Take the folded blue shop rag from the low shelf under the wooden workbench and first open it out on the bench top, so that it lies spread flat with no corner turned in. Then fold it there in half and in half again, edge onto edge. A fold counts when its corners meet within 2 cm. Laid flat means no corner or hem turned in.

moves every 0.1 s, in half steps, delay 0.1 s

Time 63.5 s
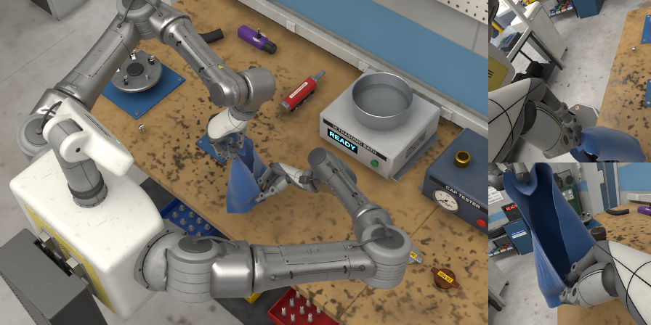C553 R482886509427561468460500592000t517544636i526557637m506556636r489551632e547821425 L469843516520598503597480513000t516465634i525451634m508448636r489448632e419778568

Rt503522492 Lt502477492
Rt503522492 Lt502477492
Rt503522492 Lt502477492
Rt503522492 Lt502477492
Rt503522492 Lt502477492
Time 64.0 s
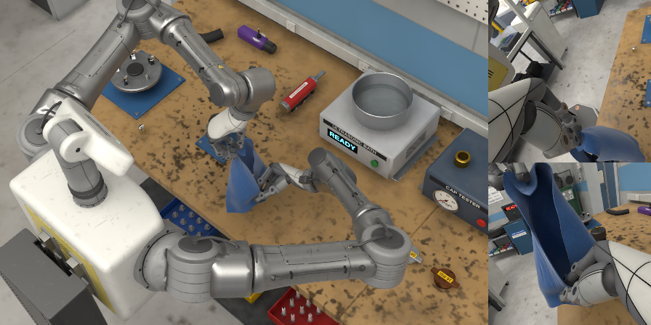C553 R482886509427561468460500592000t517544636i526557637m506556636r489551632e547821425 L469843516520598503597480513000t516465634i525451634m508448636r489448632e419778568

Rt503522492 Lt502477492
Rt503522492 Lt502477492
Rt503522492 Lt502477492
Rt503522492 Lt502477492
Rt503522492 Lt502477492
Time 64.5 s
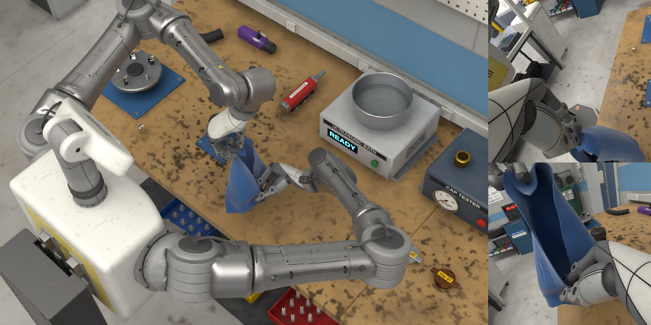C553 R482886509427561468460500592000t517544636i526557637m506556636r489551632e547821425 L469843516520598503597480513000t516465634i525451634m508448636r489448632e419778568

Rt503522492 Lt502477492
Rt503522492 Lt502477492
Rt503522492 Lt502477492
Rt503522492 Lt502477492
Rt503522492 Lt502477492
Rt503522492 Lt502477492
Rt503522492 Lt502477492
Rt503522492 Lt502477492
Rt503522492 Lt502477492
Rt503522492 Lt502477492
R503496500501500496500t503522492 L500498497500492500500t502477492
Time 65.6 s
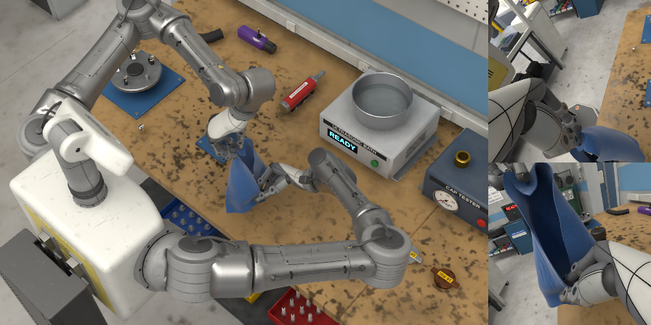C553 R482886509427561468460500592000t517544636i526557637m506556636r489551632e547821425 L469843516520598503597480513000t516465634i525451634m508448636r489448632e419778568

R510492498503500494500t503522492 L504498496499484501500t502477492
R518488498504500493500t503522492 L508498494497474503500t502477492
R524486498504498490500t503522492 L510500492497466503500t502477492
R525484499504498490500t503522492 L511500491497464503500t502477492
R525482499505498488500t503522492e504474498 L511498491496464504500t502477492e501500499
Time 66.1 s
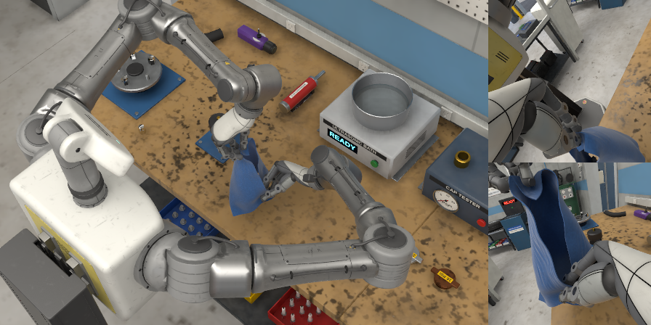C553 R487884508432567470459500591000t517544636i526557637m506556636r489551632e548818423 L471843515517598506592482534000t516465634i525451634m508448636r489448632e420778568

R525482499505500488500t503522492 L512498492496464504500t502477492
R525482499505500488500t503522492 L512498492496462504500t502477492
R525482499504498490500t503522492 L511500494497462503500t502477492
R525484499504498490500t503522492 L511500494496464502500t502477492
R524484498505498488500t503522492 L511500494494464503500t502477492e497504503
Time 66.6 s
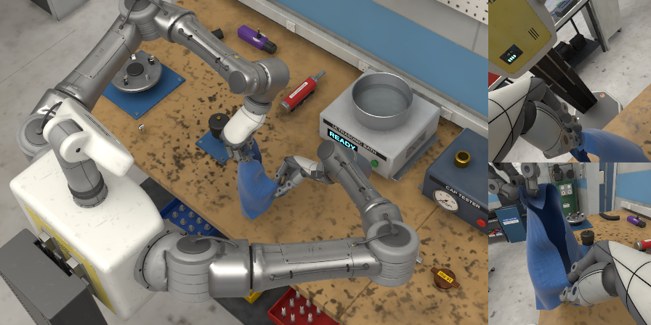C553 R495880508439574472458500591000t517544636i526557637m506556636r489551632e549811421 L475843513510599508576487564000t516465634i525451634m508448636r489448632e420778568

R525484499505498488500t503522492 L510498492496464504500t502477492e499502501
R525484499505498488500t503522492 L511498491497462503500t502477492e494498503
R524484500504498490500t503522492 L512500492497462503500t502477492
R525482499504498490500t503522492 L512498492496464502500t502477492
R528482502505498491500t503522492 L515500489496464502500t502477492
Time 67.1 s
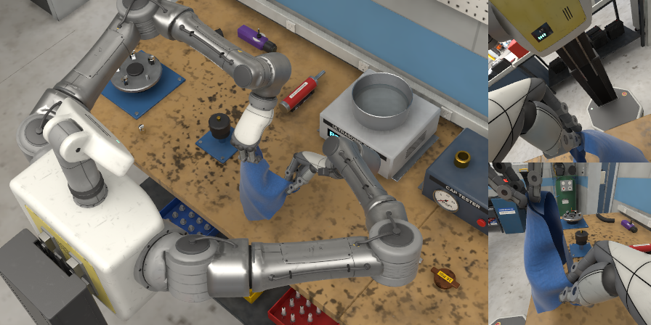C553 R503877508447581475457500590000t517544636i526557637m506556636r489551632e550806418 L479843511504600507550492586000t516465634i525451634m508448636r489448632e419778569

R528482502505496491500t503522492 L518500489497464500500t502477492
R530484500507496490500t503522492 L521500486499462499500t502477492e496496502
R531482501505496488500t503522492 L521500486497462497500t502477492e497492500
R531482501504496490500t503522492 L519500485497462497500t502477492
R528482502505496491500t503522492 L518502486497464497500t502477492
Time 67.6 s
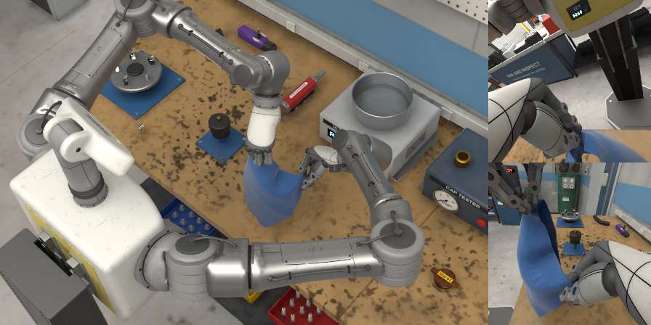C553 R513873509455587477454499589000t517544636i526557637m506556636r489551632e550802416 L485844508501600506517494598000t516465634i525451634m508448636r489448632e417777569

R530482503507496490500t503522492 L519502488497464497500t502477492
R530484503505496488500t503522492e500486506 L519502488499462499500t502477492
R530484503504496490500t503522492 L521500486499462499500t502477492
R531482501505496491500t503522492 L521500486497462497500t502477492e500480494
R531482501505494491500t503522492 L518502486497462497500t502477492e501478493
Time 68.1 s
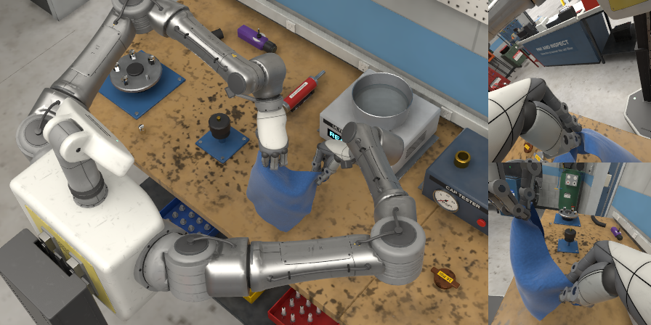C553 R522869510464591480451499587000t517545636i526558637m506556636r489551632e551799416 L492844504500600504482496598000t516465634i525451634m508448636r489448632e416774569

R528482502505496491500t503522492 L518502486497464497500t502477492e504476490
R528484502504496490500t503522492 L518502486497464497500t502477492
R531484501505496488500t503522492 L518500486499462499500t502477492
R530484503507496490500t503522492 L519502488499462499500t502477492
R530484503505496491500t503522492 L521504486497464497500t502477492e517452467
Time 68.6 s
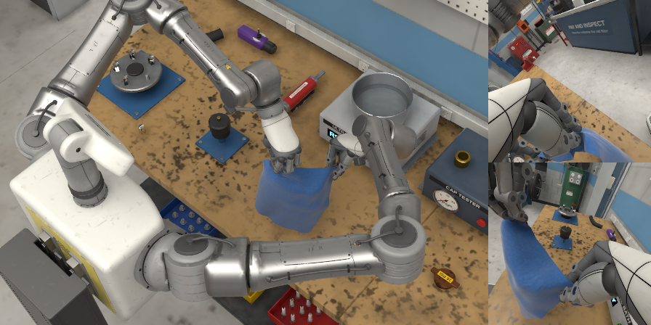C553 R532865510473595484447499585000t517545636i526558637m506556636r489551632e551796415 L498845501499600502449498586000t516465634i525451634m508448636r489448632e417765565

R530484503504496490500t503522492 L519504485497462497500t502477492e521438454
R524486503504496490500t503522492 L519504485499464499500t502477492e527424435
R516490501504496490500t503522492 L521504486501466499500t502477492e533424422
R511492499504496490500t503522492 L518504486501468499500t502477492e526466454
R510492501502496491500t503522492 L513506485500468500500t502477492e512528511
